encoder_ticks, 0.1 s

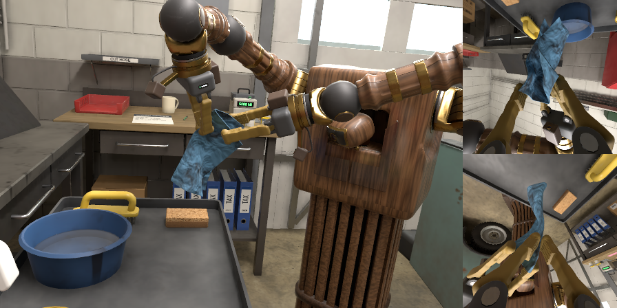R joints 118 12 55 50 -43 -111 -123, 522 -177 1128, -41 -6 -91, -41 -88 24, 2. L joints 118 18 61 105 -13 6 -32, 486 -131 1129, 31 -88 -35, 84 43 -34, 50. Torso joints 414. Camera 1073 293 1265, -78 -57 -25, -60 80 8
3392,2188,2670,2612,1560,790,648,2,3393,2255,2745,3246,1902,2114,1682,50,414

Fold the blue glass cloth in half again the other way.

3391,2187,2670,2611,1560,789,646,0,3387,2258,2749,3247,1899,2118,1678,19,414
